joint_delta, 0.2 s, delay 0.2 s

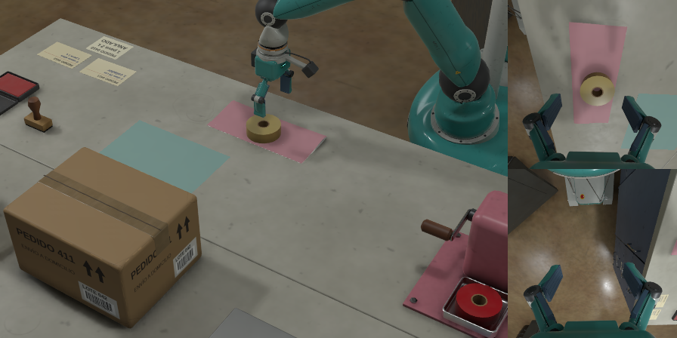R joints -40 32 66 -15 95 41, 438 15 256, 0 0 -100, 0 100 0, 96. L joints 25 12 100 -21 61 -16, 407 435 83, 0 0 -100, 0 100 0, 96. Torso joints 519. Camera -430 1735 1182, 44 -63 -64, -83 -55 -2

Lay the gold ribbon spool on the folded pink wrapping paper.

R500500499500500500500 L469412559503540518500
